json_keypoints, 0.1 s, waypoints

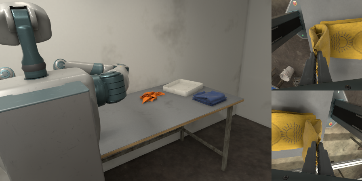R 414 -51 238, -33 26 -91, -94 0 34, 5. L 413 65 238, -33 -26 -91, 94 -1 -34, 6. Base. Camera -580 -5 665, 83 -43 -34, -48 -87 -8
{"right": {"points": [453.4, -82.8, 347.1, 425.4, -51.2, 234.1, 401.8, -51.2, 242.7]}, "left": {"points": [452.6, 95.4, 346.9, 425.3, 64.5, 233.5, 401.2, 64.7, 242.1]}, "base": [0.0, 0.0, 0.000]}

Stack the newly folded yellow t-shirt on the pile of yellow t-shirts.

{"right": {"points": [482.9, -82.4, 338.3, 450.4, -50.8, 226.7, 431.8, -50.7, 233.9]}, "left": {"points": [481.9, 94.6, 338.1, 451.7, 64.3, 225.3, 428.7, 64.3, 234.1]}, "base": [0.3, 0.5, 0.000]}
